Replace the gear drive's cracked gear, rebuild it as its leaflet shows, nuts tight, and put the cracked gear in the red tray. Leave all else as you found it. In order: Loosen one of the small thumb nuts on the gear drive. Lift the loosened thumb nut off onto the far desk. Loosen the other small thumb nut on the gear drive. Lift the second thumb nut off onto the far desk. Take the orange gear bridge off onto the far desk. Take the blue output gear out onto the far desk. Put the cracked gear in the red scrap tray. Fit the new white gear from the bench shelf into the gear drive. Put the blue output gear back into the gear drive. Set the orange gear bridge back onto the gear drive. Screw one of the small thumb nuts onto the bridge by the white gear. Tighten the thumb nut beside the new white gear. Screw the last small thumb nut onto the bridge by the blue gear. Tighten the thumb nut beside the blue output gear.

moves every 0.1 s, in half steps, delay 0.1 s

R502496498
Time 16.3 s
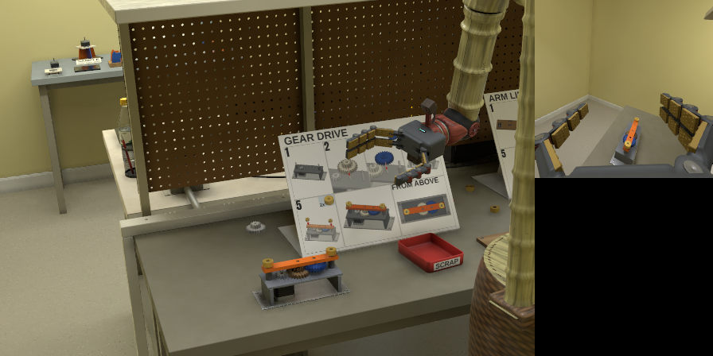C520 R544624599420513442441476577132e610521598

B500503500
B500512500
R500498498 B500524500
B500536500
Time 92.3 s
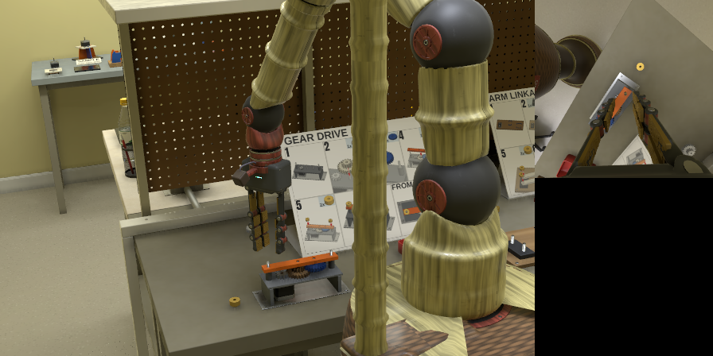C520 R493660590499600500426500567036e534509539

R555500515500564498500
R539506512500546498500
R523514506502526498500
R510518500
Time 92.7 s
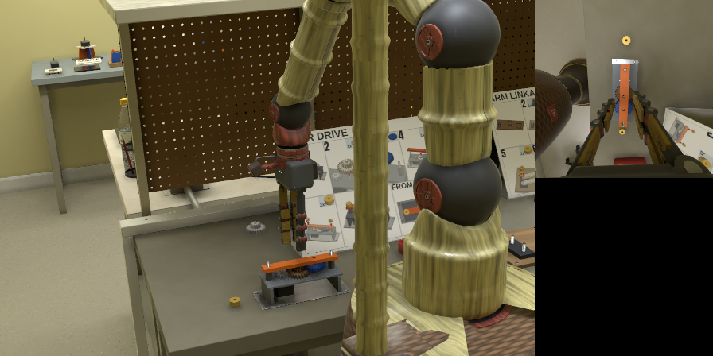C520 R505661594499600499468500595036e539509541

R504512497
hold
hold
hold
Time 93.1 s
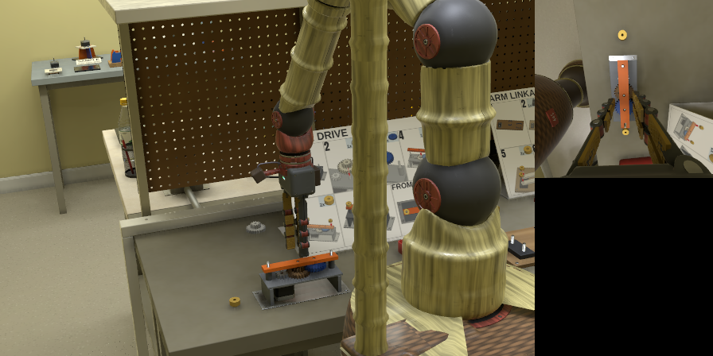C520 R506664594500600500471500596036e538510543

hold
hold
hold
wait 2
R502512500
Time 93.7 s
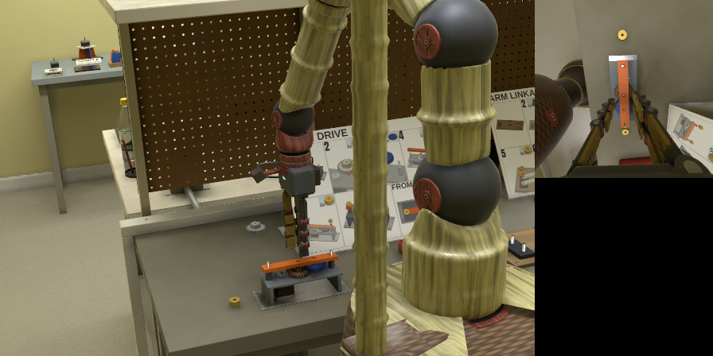C520 R506664594500600500471500596036e538510542

R502528500
R502532500
R502526500500500500478
R504514497
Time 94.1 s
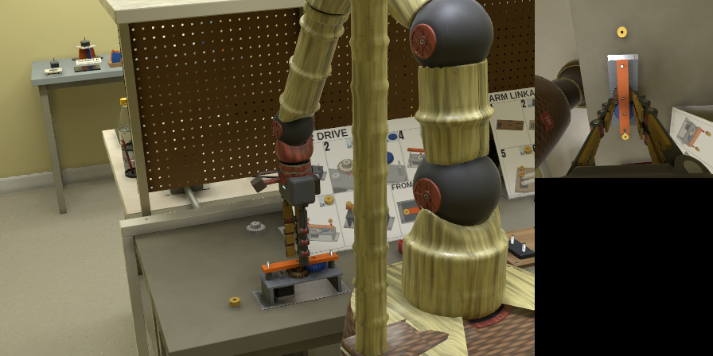C520 R505669594500600500471500596036e536513546

R504504497
hold
hold
hold
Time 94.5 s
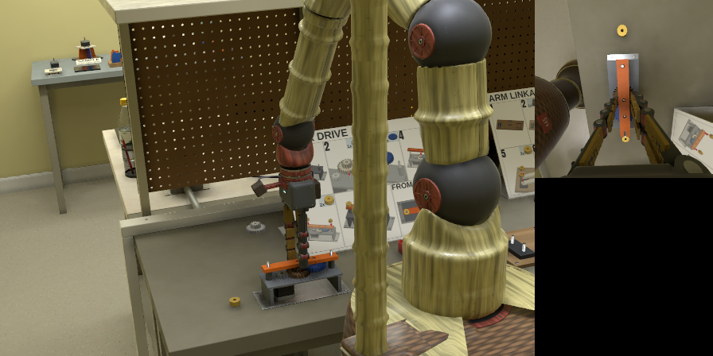C520 R506671594500600500471500596024e536514547

hold
R502488500
R502478500
R502466498500500502490
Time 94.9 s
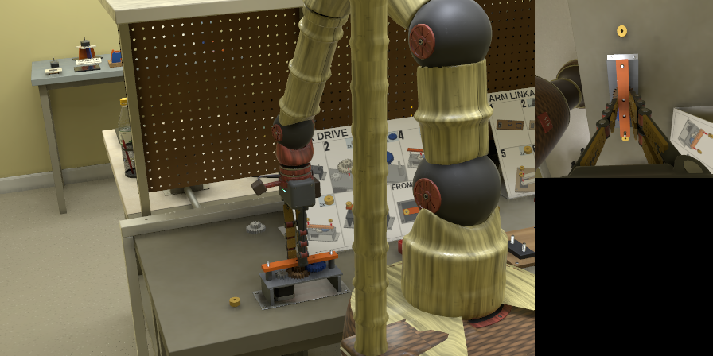C520 R505670594500600500471500596021e536514547

R502462498
R504472499
Re490494512
hold
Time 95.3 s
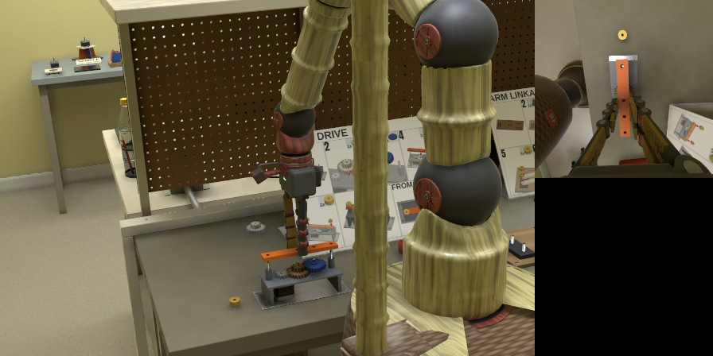C520 R506664594500600500471500596021e538510543

hold
hold
R502496498500500500500
hold
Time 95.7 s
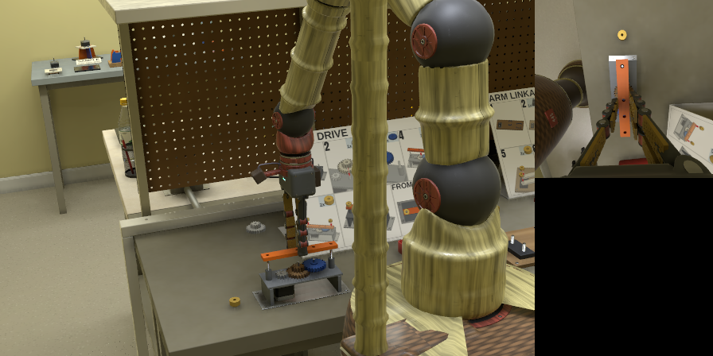C520 R506664594500600500471500596021e538510543

hold
hold
R495490517
R484486537
R472488560
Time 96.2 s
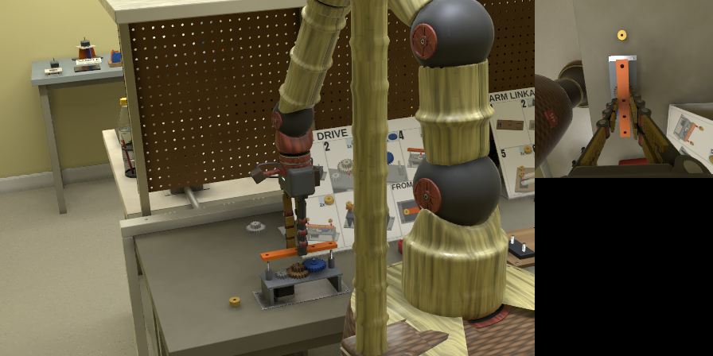C520 R505664595500600500471500596021e538510544

R466502575
R466526575
R472552562
R485566533
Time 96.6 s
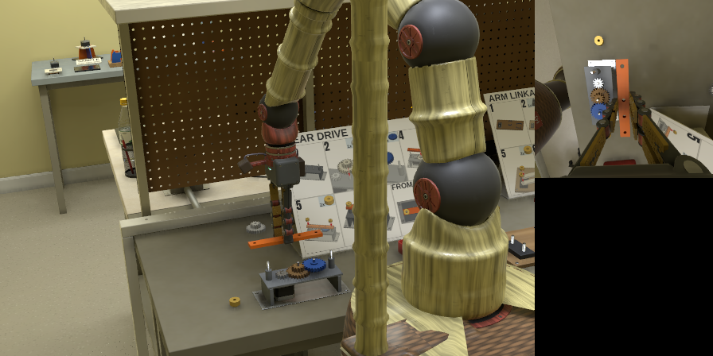C520 R498665610500600499471501596021e532516554

R497566509
R506552497
R505536495
R504526497
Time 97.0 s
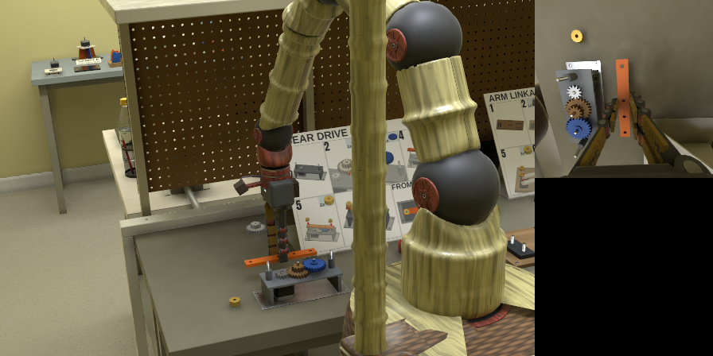C520 R495679615500600499471501596021e527525563

R504522497
R502518500
R502518500
R504518497
